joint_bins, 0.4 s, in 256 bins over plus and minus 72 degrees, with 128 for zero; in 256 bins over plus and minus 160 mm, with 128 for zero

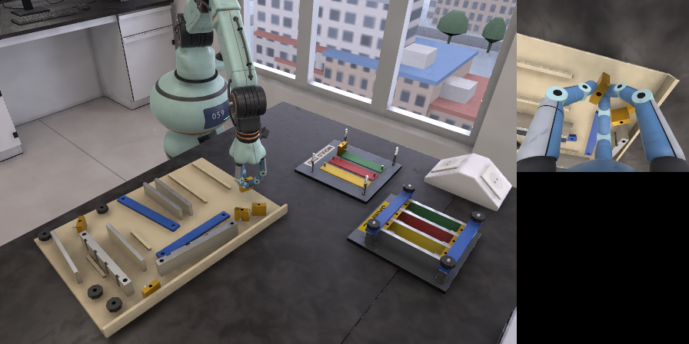R joints 29 51 75 2 54 -10, 521 -295 65, -6 2 -100, 94 -34 -6, 9, tips 0 -18 147, 8 6 144, -7 7 145. Torso joints 322. Base. Camera 1137 -943 733, -54 61 -58, 75 66 0

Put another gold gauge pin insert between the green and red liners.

128 125 128 128 131 129 0 128 128 128 129 127 129 128 128 128 128 128 128 128
